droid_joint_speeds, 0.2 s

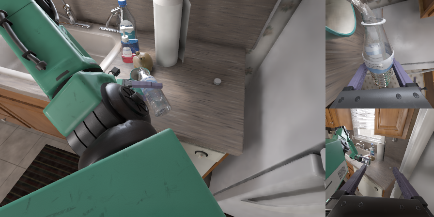R joints 18 35 15 127 -65 86 -31, 315 -79 369, 12 97 -19, 99 -12 -1, 80. L joints 34 121 -111 102 -131 -80 107, 238 394 117, 90 -42 -11, 7 -12 99, 61. Torso joints 829. Camera 85 65 541, 26 50 -82, 89 -46 0

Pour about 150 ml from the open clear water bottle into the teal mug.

[0.00, 0.00, 0.00, 0.00, 0.00, 0.00, 0.00, 0.00, -0.02, -0.01, 0.03, -0.02, 0.03, -0.08, 0.17, 0.36, 0.000]
